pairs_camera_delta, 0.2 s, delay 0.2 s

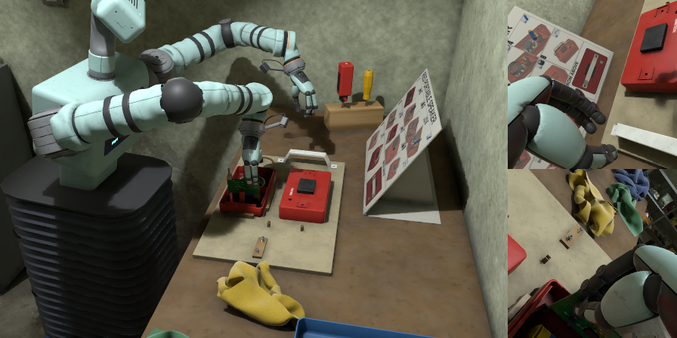R -2 29 1279, 2 86 51, -21 50 -84, 0, tips 13 35 104, 20 44 105, 6 45 105. L 143 -166 1465, 1 87 50, -65 -37 66, 22, tips 13 -22 104, 20 -57 105, 5 -57 105. Base. Camera 769, -1 -86 -50

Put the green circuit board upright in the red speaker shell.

R: position x=-1 y=+2 z=+2 rotation rx=-3.2 ry=+0.6 rz=-0.9 thumb thumb_x=+2 thumb_y=+15 thumb_z=-7 index index_x=-1 index_y=-8 index_z=-3 middle middle_x=-2 middle_y=-8 middle_z=-4 | L: position x=+0 y=+0 z=+0 grip=-1 thumb thumb_x=+0 thumb_y=+0 thumb_z=+0
